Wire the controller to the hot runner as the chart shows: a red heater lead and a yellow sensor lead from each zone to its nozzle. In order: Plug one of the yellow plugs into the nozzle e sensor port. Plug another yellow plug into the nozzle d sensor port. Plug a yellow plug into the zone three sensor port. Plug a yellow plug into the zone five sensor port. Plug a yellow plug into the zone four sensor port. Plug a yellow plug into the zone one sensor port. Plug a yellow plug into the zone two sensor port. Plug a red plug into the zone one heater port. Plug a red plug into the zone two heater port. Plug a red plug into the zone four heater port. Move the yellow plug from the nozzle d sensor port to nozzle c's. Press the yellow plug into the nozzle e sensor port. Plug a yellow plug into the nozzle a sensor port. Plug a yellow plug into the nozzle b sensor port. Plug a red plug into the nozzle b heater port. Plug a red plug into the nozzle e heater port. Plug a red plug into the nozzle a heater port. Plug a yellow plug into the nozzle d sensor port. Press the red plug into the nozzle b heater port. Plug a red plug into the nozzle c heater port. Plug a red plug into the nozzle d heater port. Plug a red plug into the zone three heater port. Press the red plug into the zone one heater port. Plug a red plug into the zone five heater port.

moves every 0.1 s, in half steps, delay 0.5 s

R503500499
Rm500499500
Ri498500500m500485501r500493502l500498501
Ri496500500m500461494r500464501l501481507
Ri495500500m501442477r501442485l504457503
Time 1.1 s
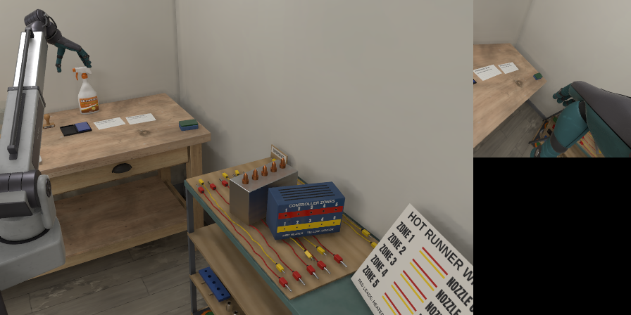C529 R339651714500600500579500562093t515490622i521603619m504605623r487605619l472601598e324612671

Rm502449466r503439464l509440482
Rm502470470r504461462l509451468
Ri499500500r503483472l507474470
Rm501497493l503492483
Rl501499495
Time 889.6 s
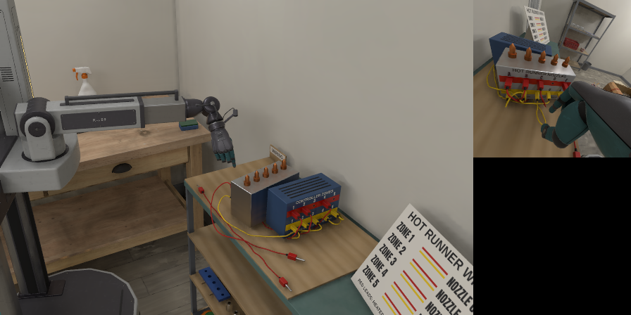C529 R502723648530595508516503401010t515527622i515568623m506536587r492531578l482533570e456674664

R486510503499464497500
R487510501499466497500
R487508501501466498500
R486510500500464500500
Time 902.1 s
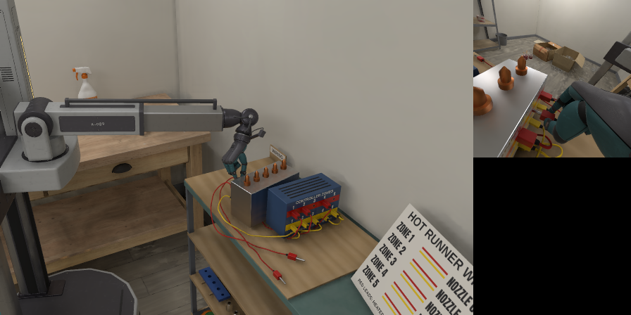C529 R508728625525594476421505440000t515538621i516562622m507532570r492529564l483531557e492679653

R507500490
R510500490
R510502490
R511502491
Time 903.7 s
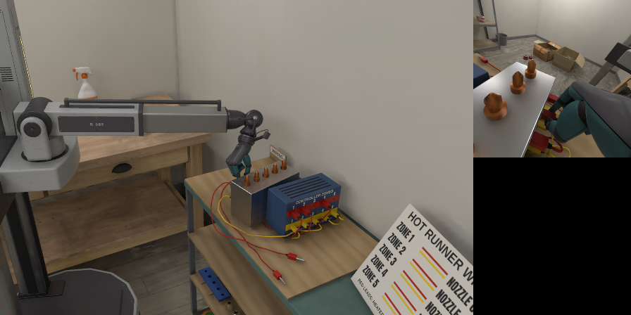C529 R512728622524594476420505440000t514539620i516563622m507532570r492529564l483531557e496679650

R505502496501498498500
R508502496
R509500494
R512500493
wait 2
R512502493
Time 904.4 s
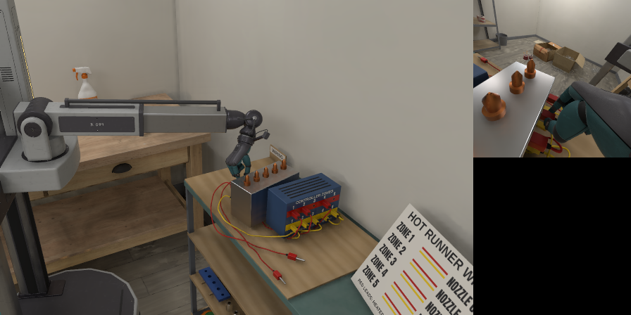C529 R512728622524594476421505439000t515539621i516563622m507532570r492529564l483531557e495679650

hold
R512502493
hold
hold
R507502497
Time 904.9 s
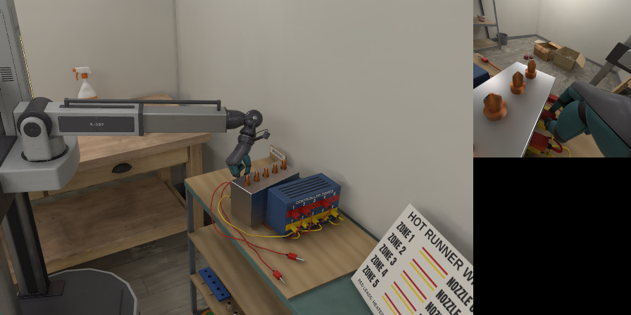C529 R512728622524594476421505440000t514539621i516563622m507532570r492529564l483531557e496679649

R501502498
R497502501
R496502502
R496500502500500500500
hold
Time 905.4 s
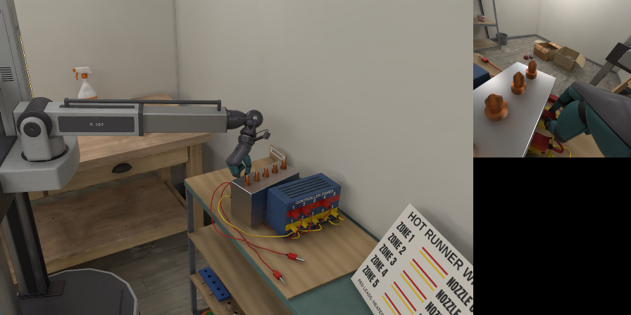C529 R512728622524594476420505440000t514539620i516563622m507532570r492529564l483531557e496679649

hold
hold
hold
Rt502518492i504476491r500500499
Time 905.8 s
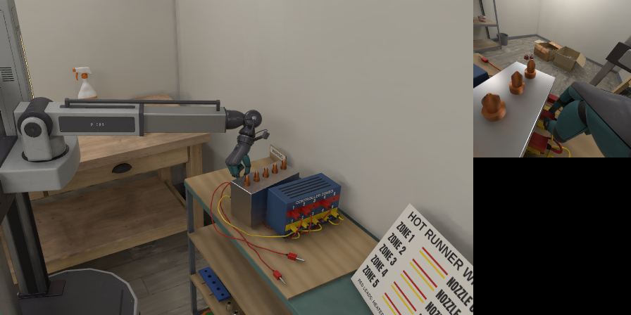C529 R512728622525594476421506439000t516538621i516562622m507532570r492529564l483531557e495679650

R500500500t499500500i500501500r500500499l501500500
Rt499500500i499501500r499500500l499500500
Rt499499500r499500500l499500500
Ri499500500r500501500l500500501
Rt500499500i499500500r501500500l501500500
Rt500497500i499502500
Rt500496499i499502499
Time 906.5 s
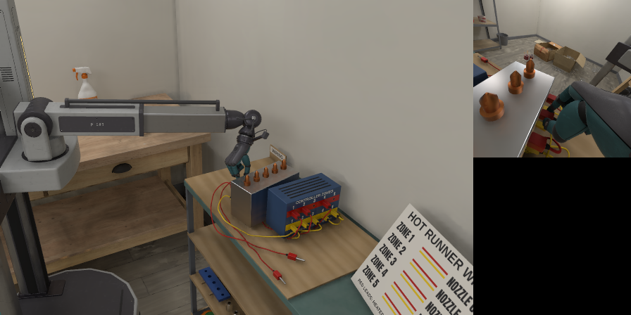C529 R511728622525594476421506439000t517537621i520563623m507532570r492528564l483531557e494679650

Rt500498499
R497498501t500497500i500502500m500500503r499500503l500500505
R488486511t499495501i499503501m500502511r499501506
R478470526500498500500m500502508l500501509
R471458536502490501500m500501506r500503506l500501505
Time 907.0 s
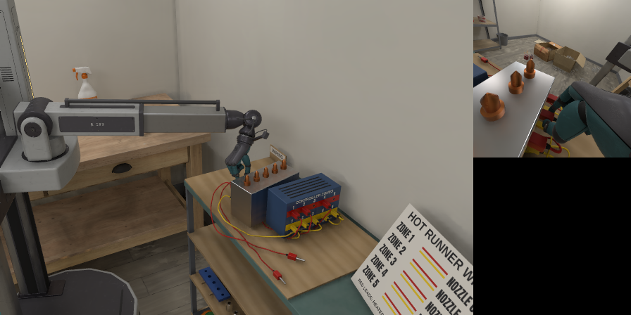C529 R511728622525594476421506439000t516535622i516566623m507532570r492529565l482530556e494679650

R470450545503480502500i500499500m499501503r500502505
R476452546505472503500i500498500m499501503r500501503l500500505
R482454548507468504500i500498500m500501503r500500504l500501506
R487456547508466506500m500501503r500500502l500501502
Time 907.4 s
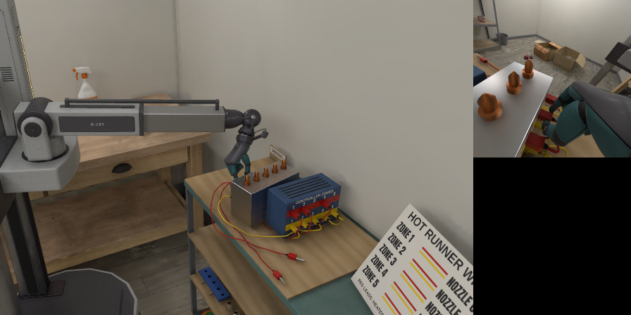C529 R510727623525594476421506439005t516531621i515569623m507532574r492529568l482530560e493678651

R490458547507464504500m500501503r500500502l500501502
R488462543508464503500m500501503l500501502
R488462540509466504500m500501503
R489466538509466504500
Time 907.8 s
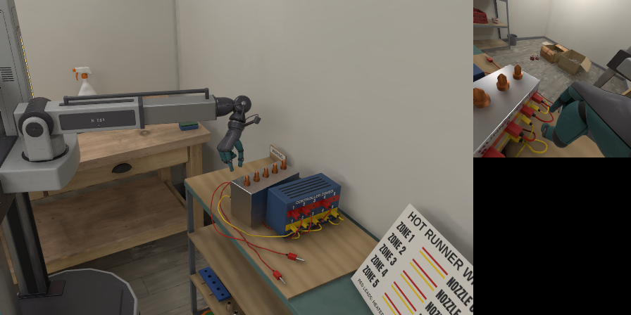C529 R504717633527595482430506429009t515528622i515569623m506534581r492531574l482531565e484669659

R489466538509466504500
R487466537509464504500
R488466535509464504500
R488470535510466507500
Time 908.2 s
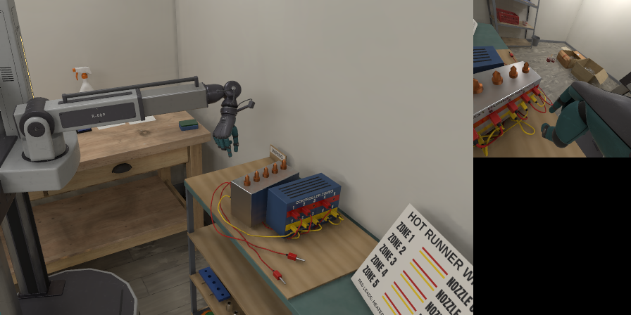C529 R501707644527596495451509413009t515528622i515568623m506535584r492531577l482532569e475659666

R489470534509468504500
R490478525508474503500
R494486515505482503500
R500494507503490502500
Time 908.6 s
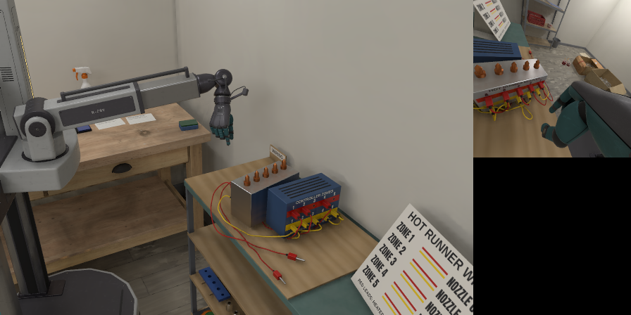C529 R498700653523597508475514404009t515528622i515568623m507536586r492531578l482532570e467651669

hold
hold
hold
hold
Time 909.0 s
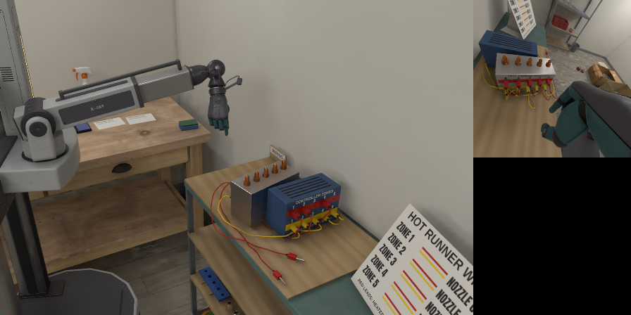C529 R495693661517597519498519402009t515528622i515568623m507536586r492531578l482532570e461645671

R502500497
hold
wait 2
B502500497
B510498487
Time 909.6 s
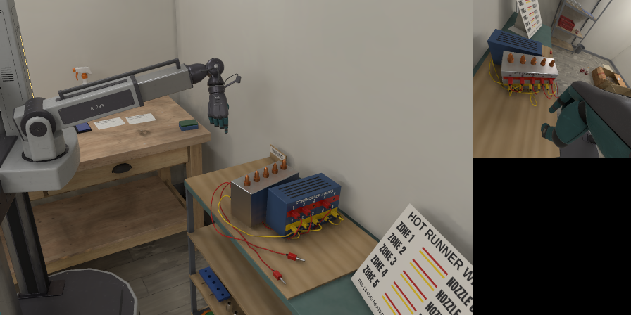C529 R495693662515597521502521402009t515528622i515568623m507536586r492531578l482532570e460644671

R502500497 B521496473
B531494460
B540492449
B547491440
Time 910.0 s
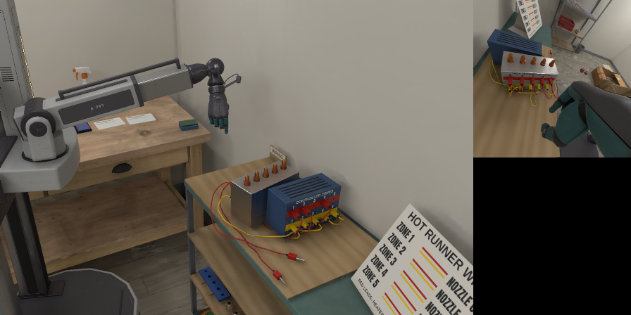C529 R495693662515597521502521402009t515528622i515568623m507536586r492531578l482532570e460644671

B552489433
R501500498 B555488429
B556488427
B555488428
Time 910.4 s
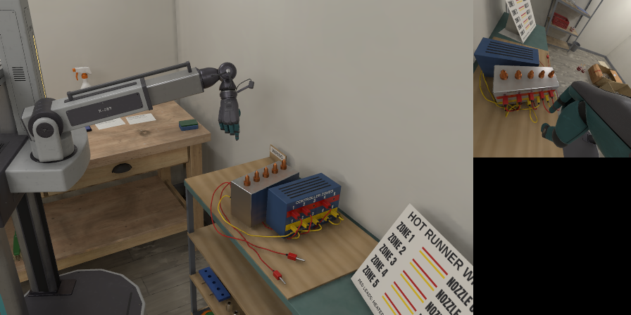C529 R509692644517597519492521402009t515528622i515568623m507536586r492531578l482532570e472644659

B551489433
B546491441
B538493451
B529494462
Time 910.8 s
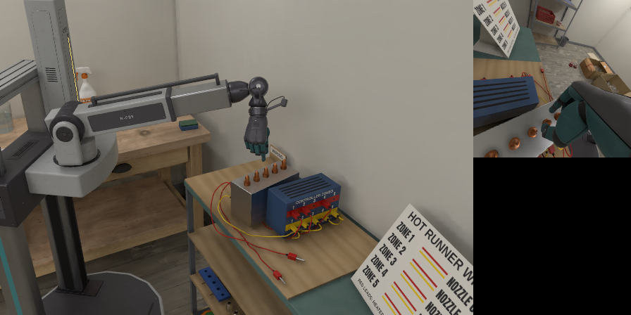C529 R532692602520597515472521406009t515528622i515568623m507536586r492531578l482532570e498644626

B518496476
B508499490
hold
hold
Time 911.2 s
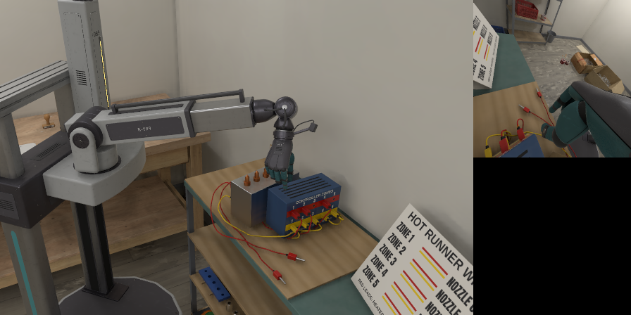C529 R546693559523597511455521413009t515528622i515568623m507536586r492531578l482532570e518644587

hold
hold
R501520496i500499500 B500500500
R502540494
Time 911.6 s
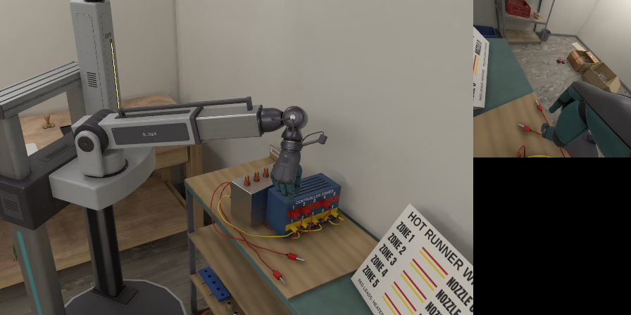C529 R548693545523597510450521416009t515528622i515568623m507536586r492531578l482532570e523643571

R504560493502498501500
R507574493503498499500
R506580494
R502580497
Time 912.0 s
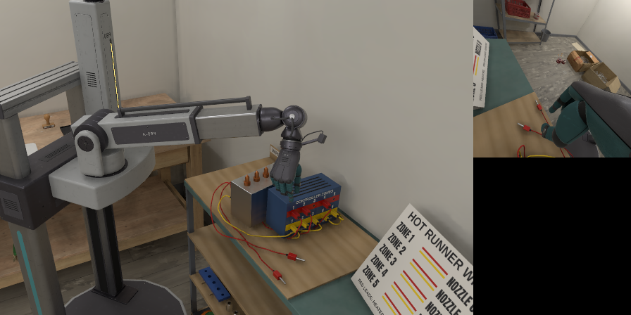C529 R548693546524597510450521416009t515528622i515568623m507536586r492531578l482532570e523644571

R501578498502498501500
R501578498
R503578499501498498500
R502578501
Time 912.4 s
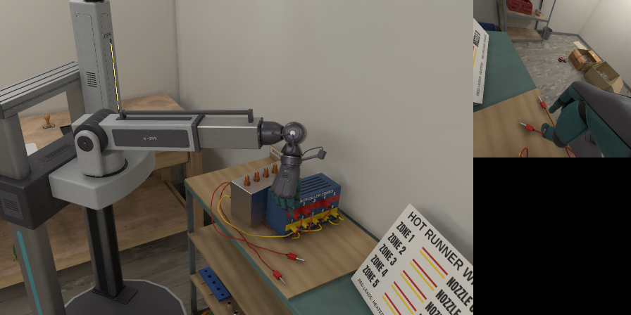C529 R549707545523597511450522416009t515528622i515567623m506536586r492531578l482532570e524654570

R503578502
R507578504
R504560505
R501540503
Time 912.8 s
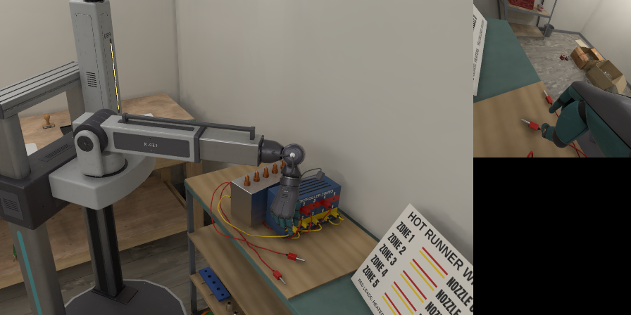C529 R549725545523597512451522416009t515528622i515567623m507536586r492531578l482532570e524669570

R500520500
hold
hold
hold
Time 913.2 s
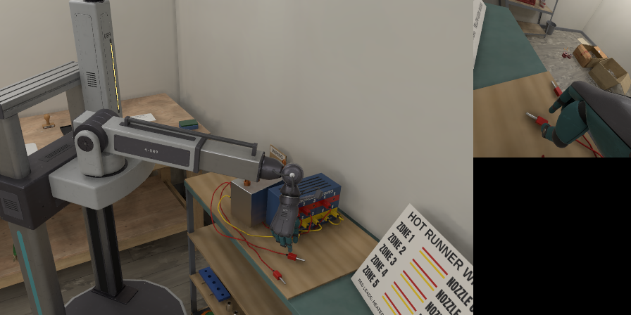C529 R550742546523596512452522415009t515528622i515567623m506536586r492531578l482532570e524684570

hold
hold
R500504500
R499508502500498500500
R500510500500496500500
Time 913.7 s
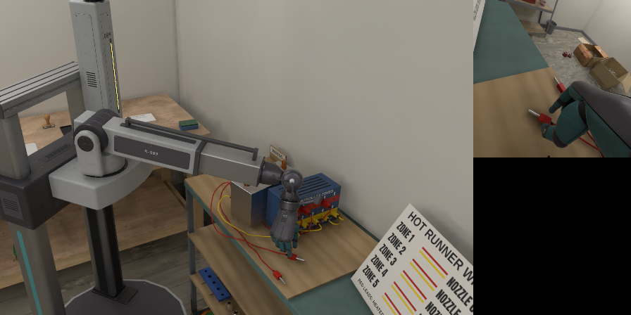C529 R550746546524596512452522415009t515528622i515567623m506536586r492531578l482532570e525688571

R498512499
R498512499500498500500
R498512499500498500500
R501512498
R501510498
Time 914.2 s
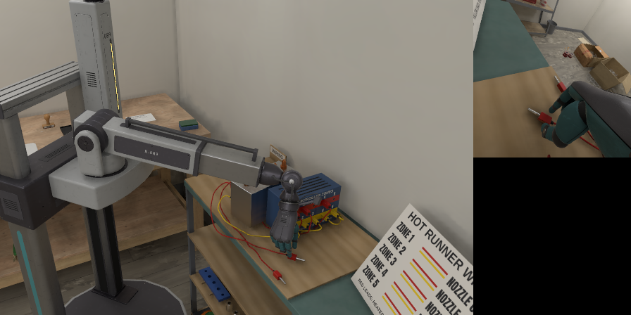C529 R550747547523596512453522415009t515528622i515567623m506536586r492531578l482532570e524689571

R499508497
hold
hold
hold
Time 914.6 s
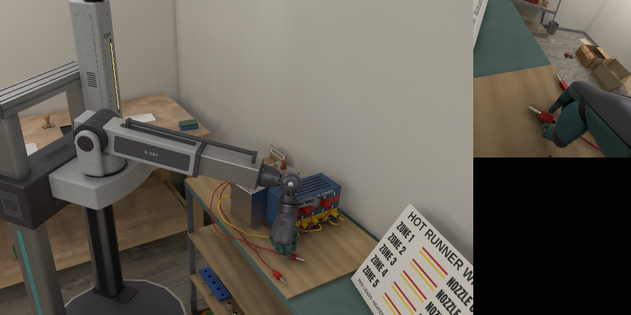C529 R550750547523596513454522414009t515528622i515567623m506536586r492531578l482532570e524691571

Rt500502500i501496499
Rt500504500i501494499
Rt500505500i501497500
Rt500504500i500502500
Rt500504500i500502500
Rt500504500i500498500
Rt500504500i500498500
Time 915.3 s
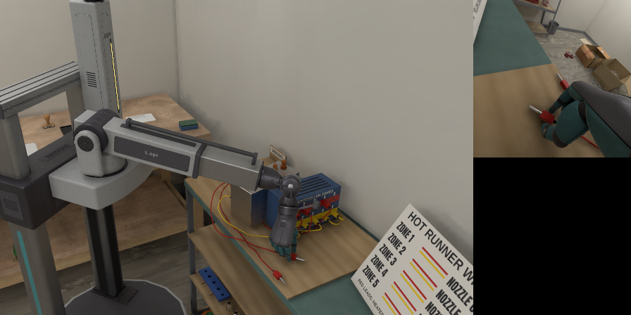C529 R550751547523596513454522414009t515528622i515567623m506536586r492531578l482532570e524693571

Rt499499500i499502500
Rt501513495i501491498m500500499r500500499l501500499
Rt504528485i505473490m500499496r500499496l501499497
Rt506540475i508459480m500498496l502499496
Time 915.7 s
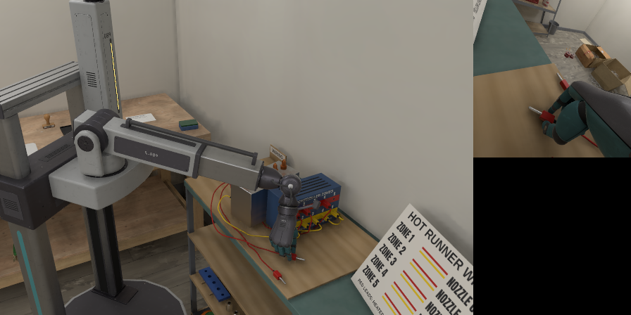C529 R550751547523596513454522414002t515533622i516564623m506536586r492531578l482532570e524693571

R501500498t506537476i508460479m500498496r500499496l502499496
R504496498i508460479m500498496r500499496l502500496
R505494496m500499496r500499496l501499496
R506492494m500499496r500499496l501499496
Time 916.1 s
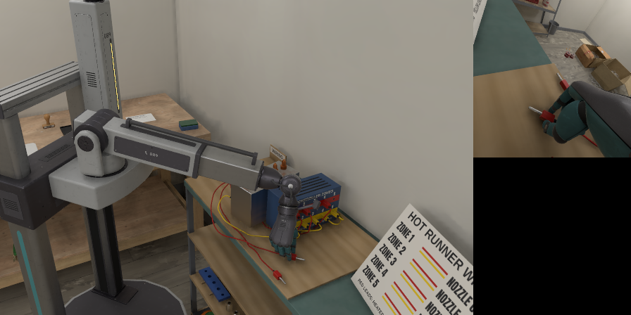C529 R550751547523596513454522414000t515535622i515564622m507536586r492531578l482532570e524693571

R506494494i508459479m500499496r500499496l500499496
Rm500499496r500499496
Rt506535477m500499496r500499496l500500498
Rm500499496r500499496l500501498
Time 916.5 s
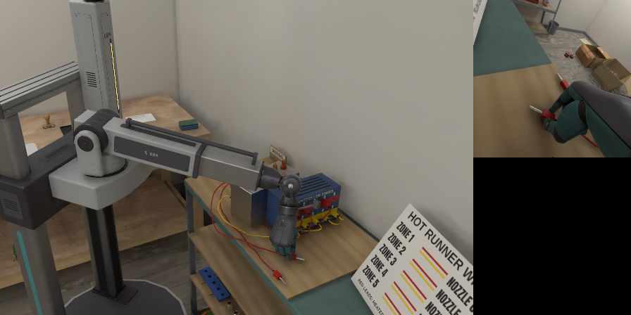C529 R550751547523596513454522414000t515539620i516563622m507534581r492530574l483531565e524692571

Rt506535478m500499496r500500496
hold
Rm500500497l501500499
Rr500501498
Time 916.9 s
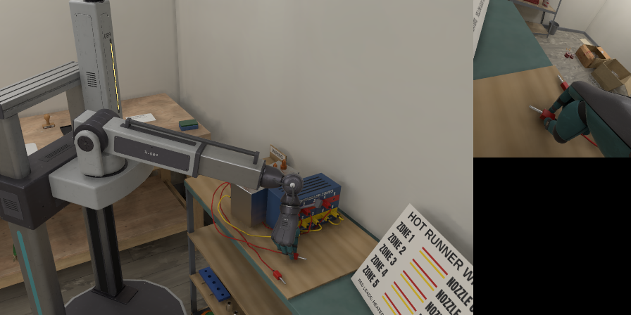C529 R551749546523596513454522414000t515539620i516563622m507533577r492529569l483530560e525691571

hold
R502492497500496500500
R507472493497490501500
R512456489493482500500
R517446490491476499500
R517448492493470500500
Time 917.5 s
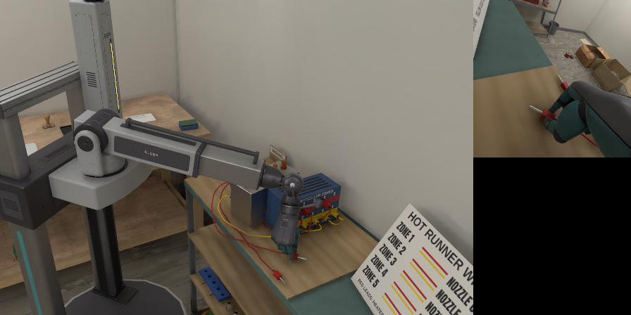C529 R551749546523596513454522414000t515539620i516563622m507532571r492529565l484531556e525692571

R513460495493468500500
R511470498496466499500
R510476500496468499500
R510478500496468499500
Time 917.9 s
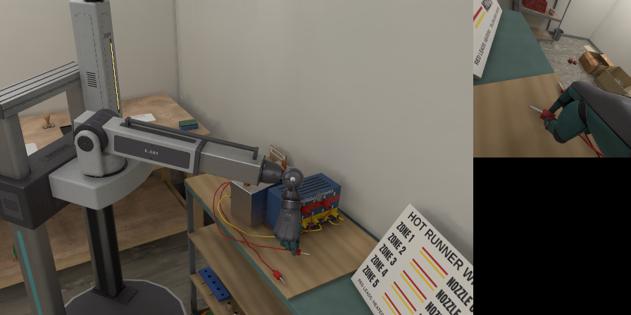C529 R553744545522597512461520410000t515539620i516563622m507532571r493529564l484531556e525687571

R511482502497468498500
R509486504497466498500
R509488504497466501500
R511488505497468501500t505534479i508458478r499500498
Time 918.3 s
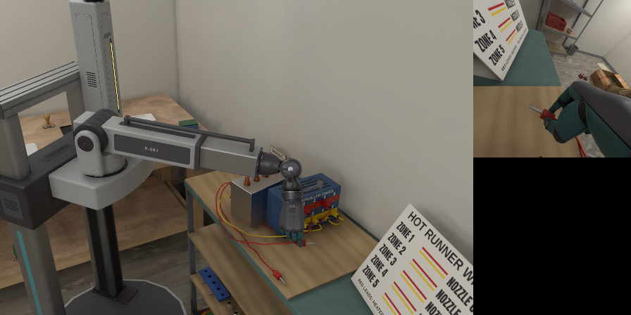C529 R556734544519597512486515402000t515539620i516563622m507532570r493529564l484531556e523680571

R511486505497468498500
R511486505497468498500
R513486506498468499500
R513486506499466497500
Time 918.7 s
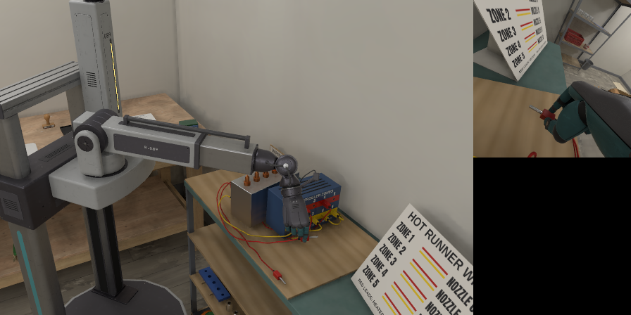C529 R558731545516598513509512401000t515539620i516563622m507532570r493529564l484531556e519677571

R512486508499466497500
R512488508498468499500
R514490507498468499500
R516490508499468497500
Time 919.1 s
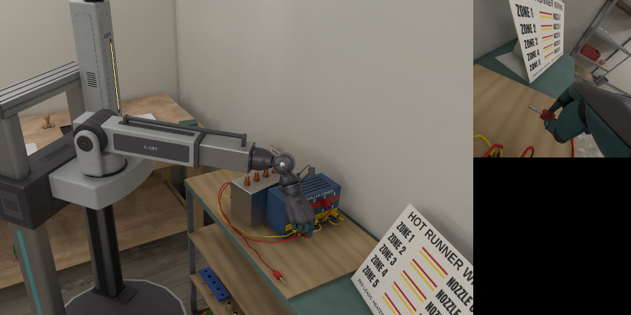C529 R560728546513598515533510406000t515539620i516563622m507532570r492529564l483531556e517676570

R515490510499466497500
R515494510499468497500
R516496508499468497500
R514496507498466499500
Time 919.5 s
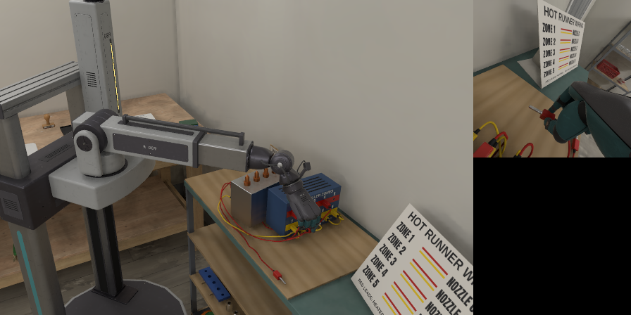C529 R563725549509598516558508419000t515539620i516563622m507532570r492529564l483531556e515673568

R515498510499466497500
R514498512499468497500
R514500512501468498500
R514500512501468498500
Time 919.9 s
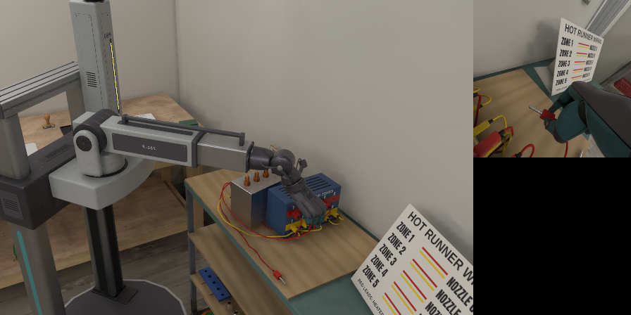C529 R566723551507598517575506434000t515539620i516563622m507532570r492529564l483531556e516672565

R513498513501468498500
R513498513500466500500
R513500513500466500500
R513500513501468498500
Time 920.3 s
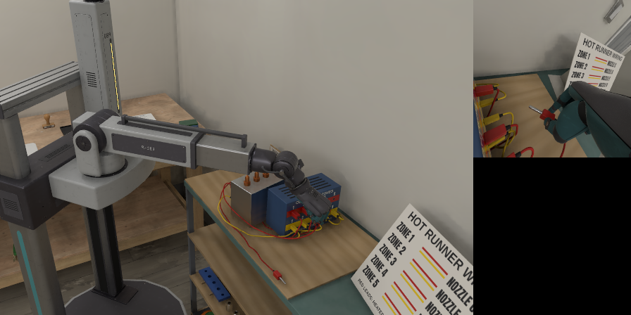C529 R569723554504598517589504455000t515539620i516563622m507532570r492529564l483531556e517672562

R513500516501468498500
R515500517502468501500t506533480i508458478l500500501
R514504519502466501500
R513508521502466501500
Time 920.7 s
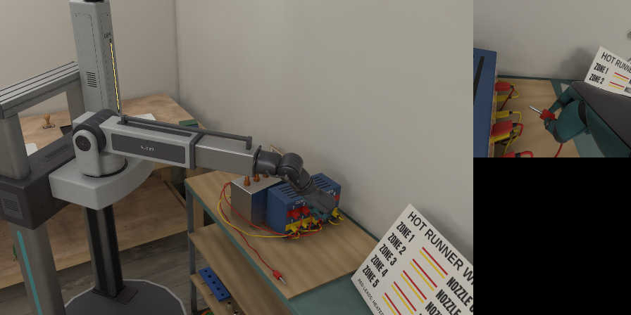C529 R572722558499599517598504482000t515539620i516563622m507532570r492529564l483531556e521672559

R513510523502468501500
R511510527499468502500
R508512527499468502500
R506514526502470501500
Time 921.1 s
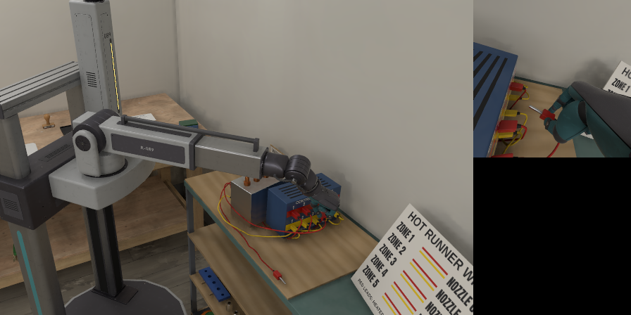C529 R575723562495598517600504507000t515539620i516563622m507532570r492529564l483531556e526672556

R505514521502476501500
R503510514500484500500
hold
hold
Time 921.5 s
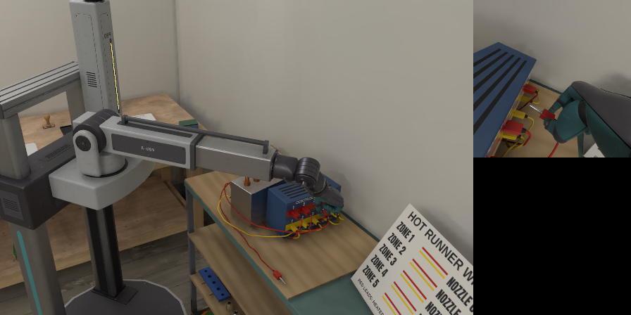C529 R578725567491598515596505529000t516539620i516563622m507532570r492529564l483531556e533674555

hold
hold
hold
R499500502498498499500
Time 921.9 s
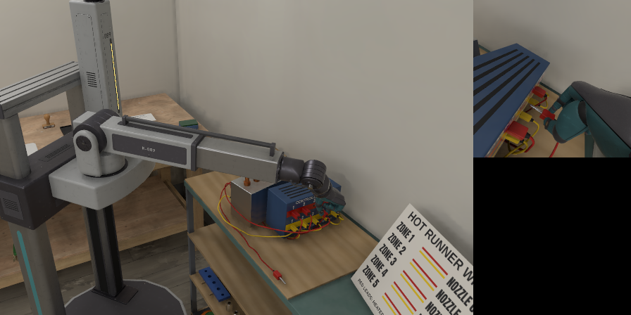C529 R579728572488598512588505546000t516539620i516563622m507532570r492529564l483531556e538676556

R497500505497498498500
R495500504497498498500
R496500502
R498498503
R498498503
R496500502
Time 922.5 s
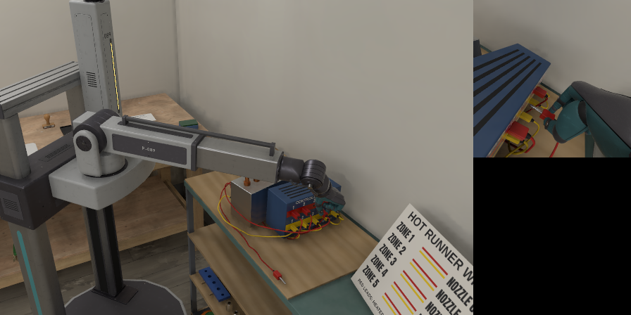C529 R578728572488599512588505547000t516539620i516563622m507532570r492529564l483531556e538676557

R496500502t504533481i509458477
R498498503
R498498503
R498500503
